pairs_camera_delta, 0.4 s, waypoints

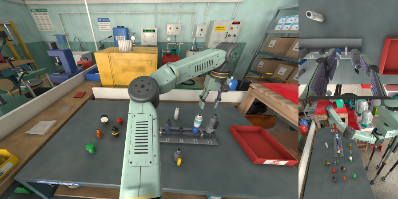R 301 24 551, 0 84 54, 100 3 -5, 54. Base. Camera 515, 0 -84 -54

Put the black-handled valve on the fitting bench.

position x=+22 y=+34 z=-26 rotation rx=-0.2 ry=+0.1 rz=-0.1 | base forward=+0 left=+0 turn_left=+0.0
